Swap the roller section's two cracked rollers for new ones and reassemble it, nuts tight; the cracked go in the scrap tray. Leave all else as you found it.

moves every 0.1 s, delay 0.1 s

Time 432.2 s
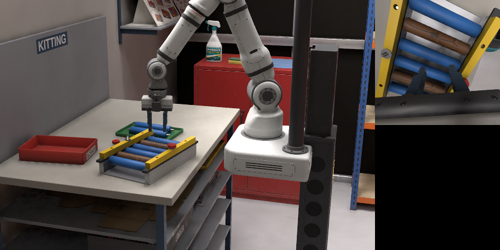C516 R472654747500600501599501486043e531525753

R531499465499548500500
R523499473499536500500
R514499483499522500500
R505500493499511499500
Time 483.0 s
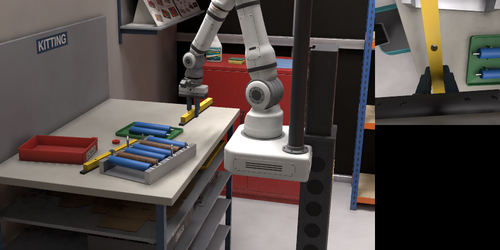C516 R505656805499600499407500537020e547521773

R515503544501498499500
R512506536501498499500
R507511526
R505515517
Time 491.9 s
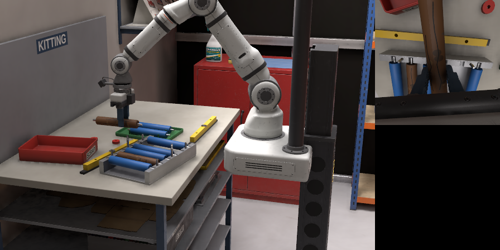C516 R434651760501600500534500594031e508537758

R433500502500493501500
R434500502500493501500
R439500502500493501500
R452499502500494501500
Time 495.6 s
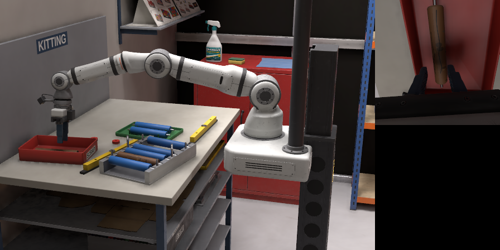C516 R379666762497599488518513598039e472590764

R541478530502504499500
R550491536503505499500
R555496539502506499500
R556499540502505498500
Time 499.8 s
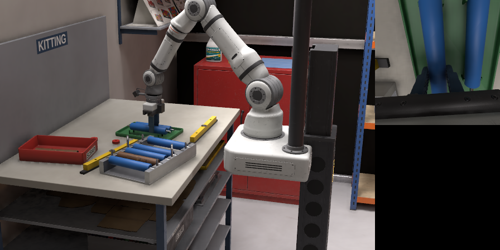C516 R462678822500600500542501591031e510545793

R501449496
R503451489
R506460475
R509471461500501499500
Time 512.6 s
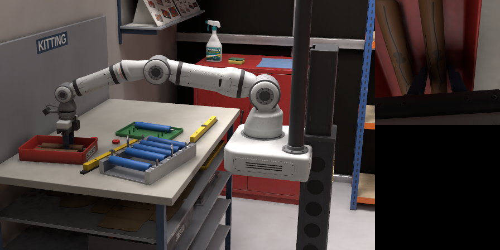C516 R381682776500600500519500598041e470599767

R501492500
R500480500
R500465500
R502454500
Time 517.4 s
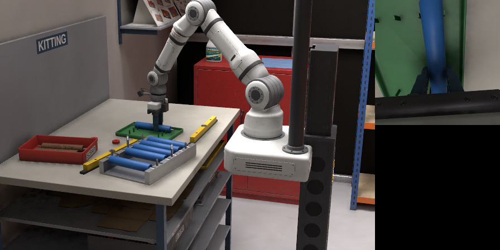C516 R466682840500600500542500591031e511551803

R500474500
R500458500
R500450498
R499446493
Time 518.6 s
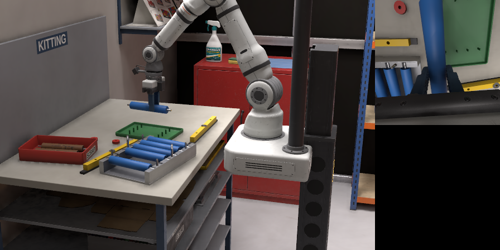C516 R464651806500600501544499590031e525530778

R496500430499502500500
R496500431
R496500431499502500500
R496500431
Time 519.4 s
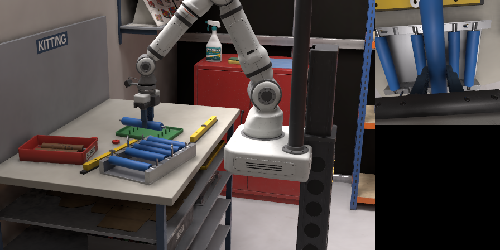C516 R461651754500600501548499588031e526527755

R497502440499502500500
R497509452
R498518466
R498528482
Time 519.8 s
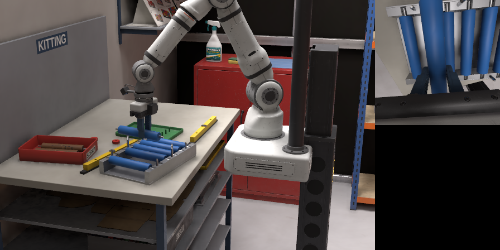C516 R460653729500600501550499587031e524528746

R499533493
R499532499
R500526500500500501500
R500515501
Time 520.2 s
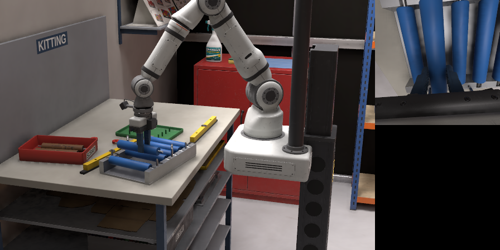C516 R459665726501600500550500587031e515534742

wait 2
R500499500
hold
R500501500
R499503500
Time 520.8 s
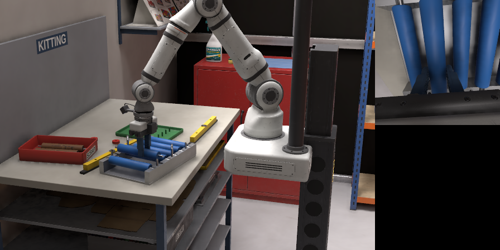C516 R459668726500600500550500587031e513535741

R499504501
R499505501
R500505501
R500506500
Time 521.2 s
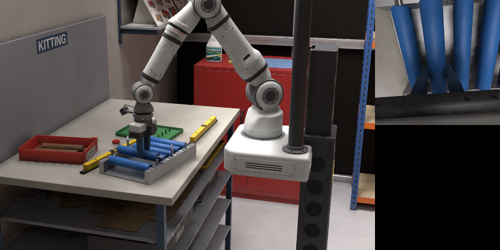C516 R459670726500600500550500587031e511536741

R500505500
R500505500
R500505500
R500506500
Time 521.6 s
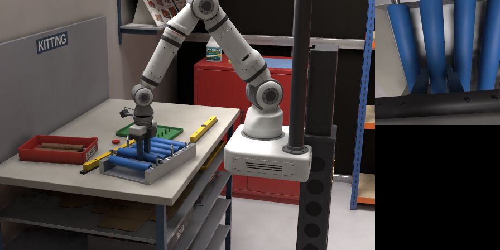C516 R459672726500600500550500587031e510537741

R500506500
R500505500
R500505500
R500505500
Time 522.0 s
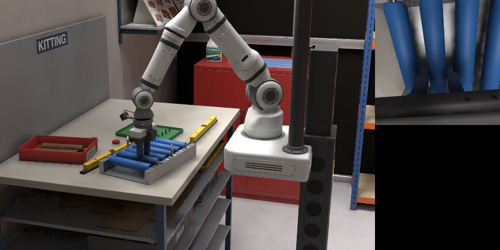C516 R459675726500600500550500587031e508539740

R500504500
R500499500500500500500
hold
hold
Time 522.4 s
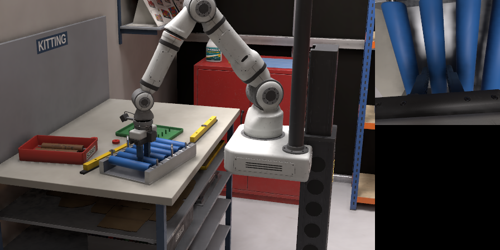C516 R459676726500600500550500587031e507539740

R501500500
hold
hold
R500499500500500500510
R500500500500500500507
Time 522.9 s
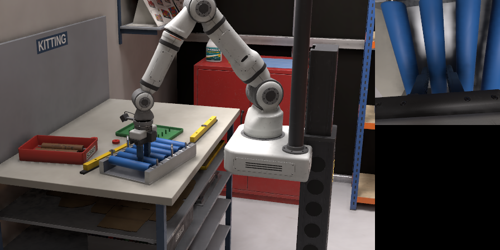C516 R459676726500600500550500587031e507539740

hold
hold
hold
R501492500
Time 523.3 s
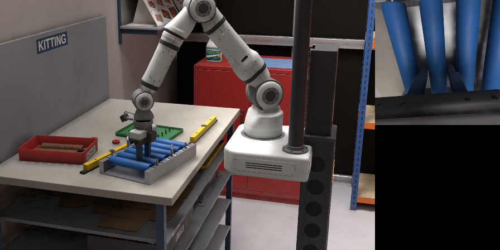C516 R459676726500600500550500587038e507539740

R501481500
R500467500
R499458500500500500496
R493458503500494500500
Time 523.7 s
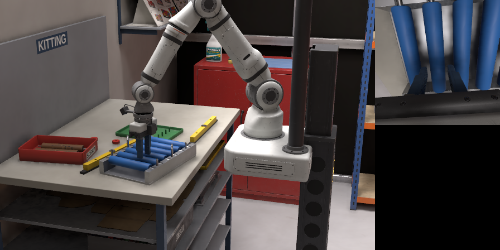C516 R459667726499600500550500587034e512536741

R486467509500485499500
R474480516501471499500
R464491522501459500500
R457498526500450500500
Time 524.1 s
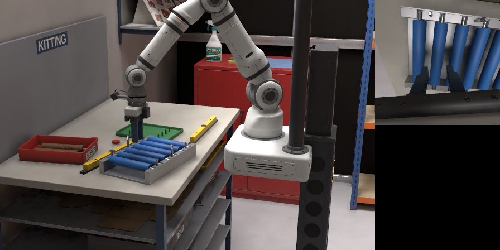C516 R451655731500600501525499597034e517532744

R454501529500447500500
R454501529501445500500
R457502527501445501500
R463505523500449501500
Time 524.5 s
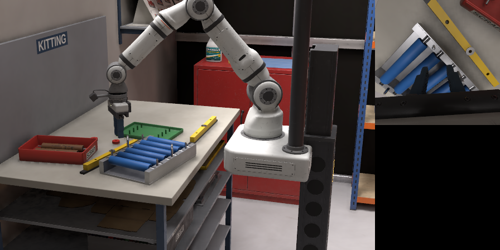C516 R433655742501600500453500588034e507539749

R470510519500455500500
R476520515501468500500
R482532511
R488536507500496501500
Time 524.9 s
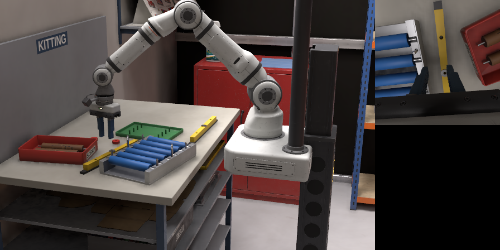C516 R422661749501600501414501551034e497547753

R495532504
R499521501
hold
hold
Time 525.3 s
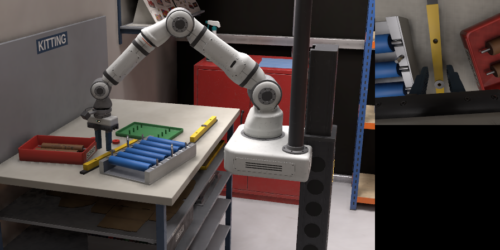C516 R419672751500600500414500551034e490554754

hold
hold
R500510500
R500520500
R500526500500501500500
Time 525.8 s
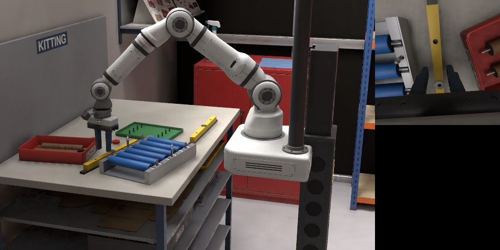C516 R419673750500600500414500551034e490555753

R500523500
R500518500
R500513500
R500507500
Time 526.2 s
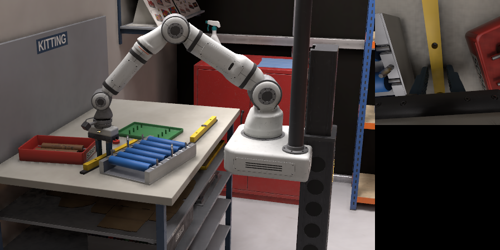C516 R419683750500600500414500551034e486560753

hold
R500500500
R500500500500500500475
hold
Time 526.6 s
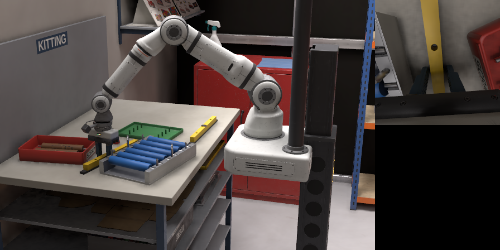C516 R419685750500600500414500551034e485561753

hold
hold
hold
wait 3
R500489500
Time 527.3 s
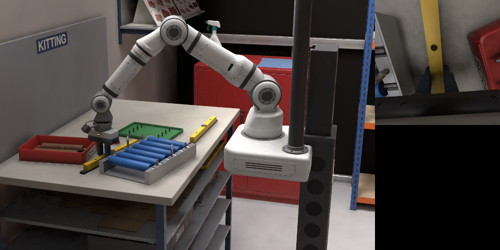C516 R419685750500600500414500551020e485561753

R500479500
R500470501
R501469500
R500468500
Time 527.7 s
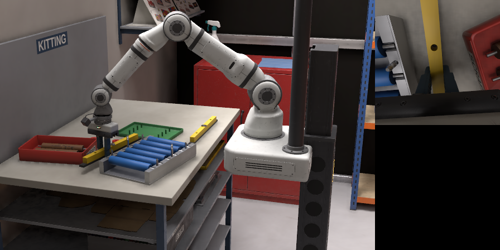C516 R419677751500600500414500551020e488557754

R500468500
R501468500
R503469499
R510470497
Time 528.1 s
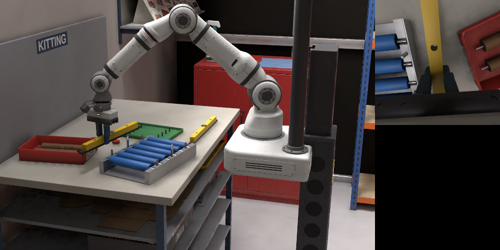C516 R419664751500600500414500551020e493551754

R518474496500499500500
R530483494
R536492492
R531500493
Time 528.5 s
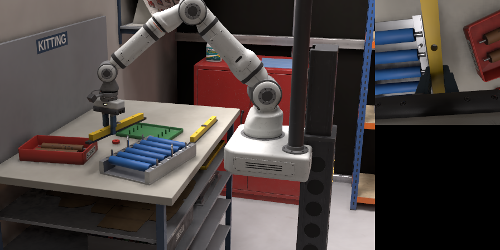C516 R426656749499600500414500551020e501543753

R520504495
R509504498
hold
hold
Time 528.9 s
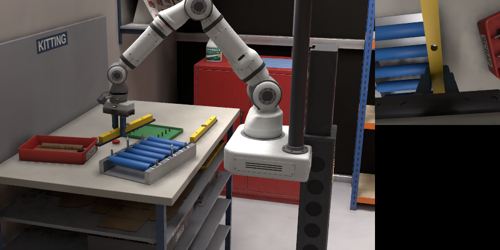C516 R435657747500600500414500551020e506539752

R500500501
R500502501501499500500
R500504501
R501505500
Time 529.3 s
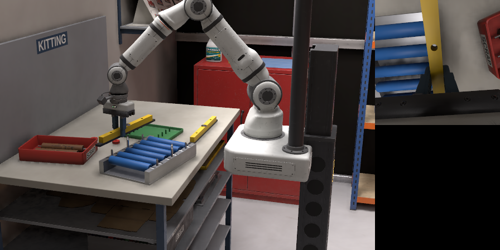C516 R435658747500600500413500550020e506539752

R501505500
R500505500
R500505500
R500506500
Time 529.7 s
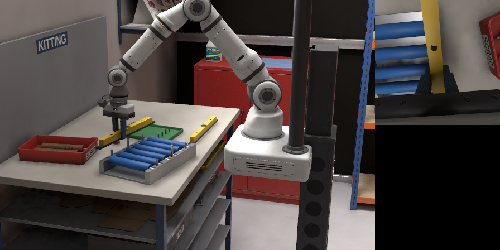C516 R435660747500600500413500550020e505540752

R501505500
R500505500
R500505500
R500505501
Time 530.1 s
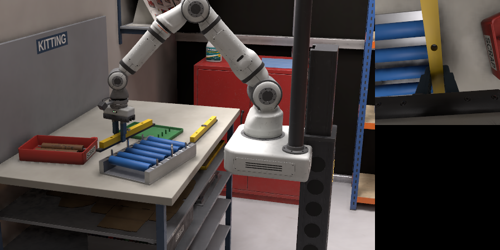C516 R435663747500600500413500550020e504541752

R501505501
R501505500
R500505500
R500505500
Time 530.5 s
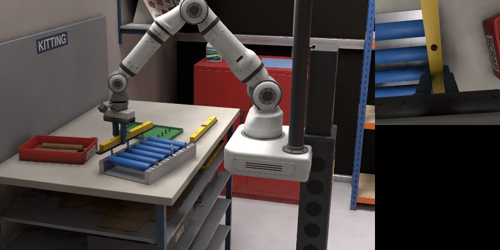C516 R435665747500600500413500550020e502542752

R500505500
R500505500
R500505500
R500505500
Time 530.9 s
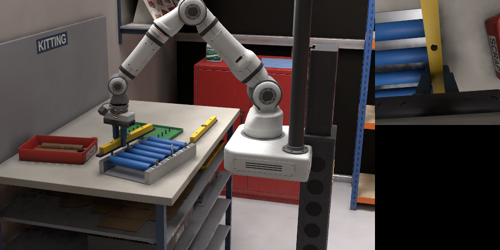C516 R435667747500600500413500550020e501543752

R500506500
R500506500
R500505500
R500505501
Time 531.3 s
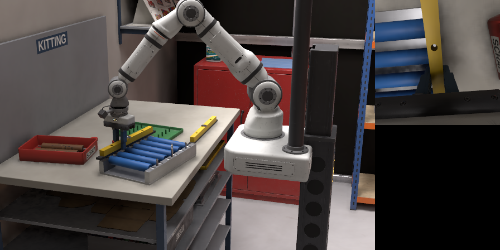C516 R435670747500600500414500550020e500545752

R500505501
R500505501
R500505500
hold
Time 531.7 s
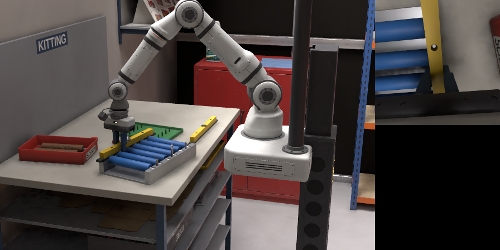C516 R435672747500600500414500550020e498546752

hold
R500499500
hold
hold
hold
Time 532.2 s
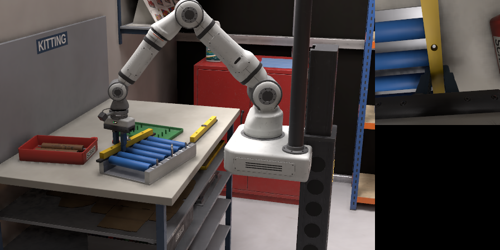C516 R435672747500600500414500550020e498546752

hold
hold
R500500500500499500511
hold
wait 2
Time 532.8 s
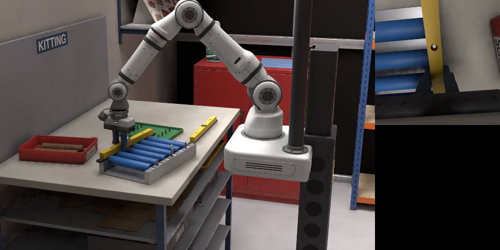C516 R435672747500600500413500550025e498546752

R501495500
R501483500
R502471501
R504461504
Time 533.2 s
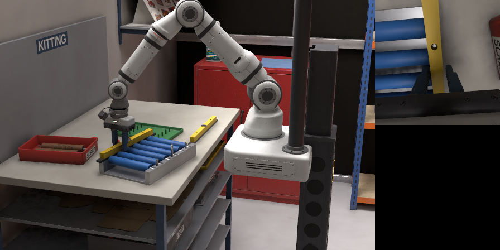C516 R435671747500600500413500550031e500545752

R510462510500500500503
R520473521500499500500
R531487533500498499500
R540496544500497499500
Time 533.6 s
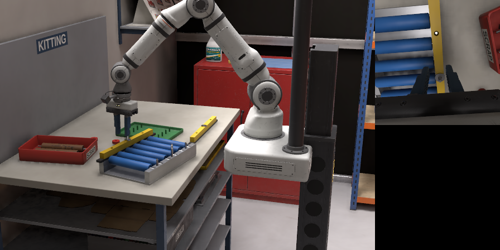C516 R438657750499600500413499549031e509537754

R545499549500497500500
R548500551500497500500
R548500551501497500500
R548500552501497499500
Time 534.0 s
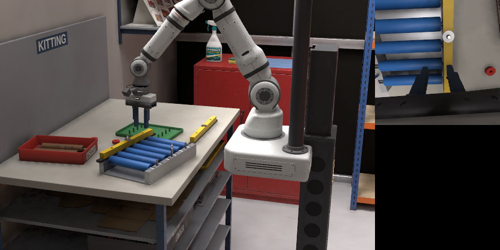C516 R456655769500600500411500546034e520530762

R548500552501497499500
R548499552501496499500
R548499552501496500500
R548499552501497500500
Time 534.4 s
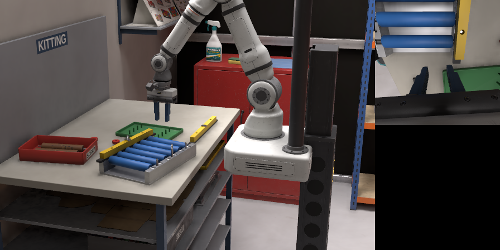C516 R476655790500600500409500542034e531526769

R549500552501497500500
R548500553501497499500
R547502551501497499500
R543506547501496499500
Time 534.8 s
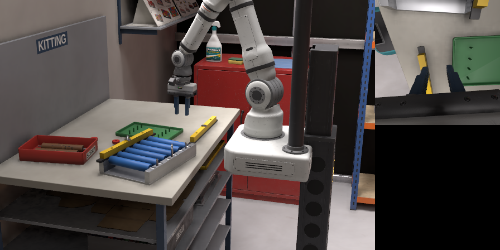C516 R495655810499600500407500537034e541524776

R537515540
R527529529501498499500
R517538519
R507537509
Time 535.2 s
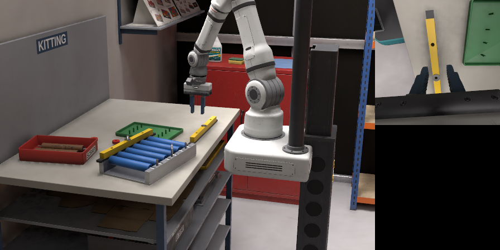C516 R510661826499600500406500534034e543526786

R502527503
R500514500
hold
hold
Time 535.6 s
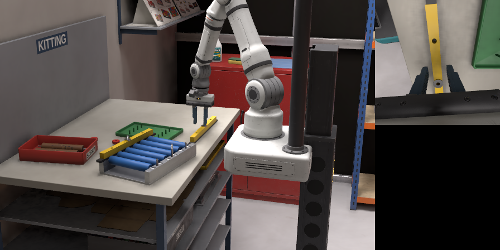C516 R511672828500600500406500533034e538531795

R501509499
R501519497
R501526498
R500524499
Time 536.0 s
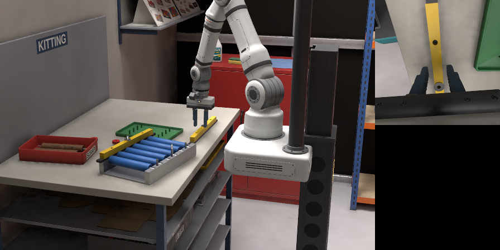C516 R512676827500600500406500533034e536533797

R500519500
R500513500
R500507500
hold
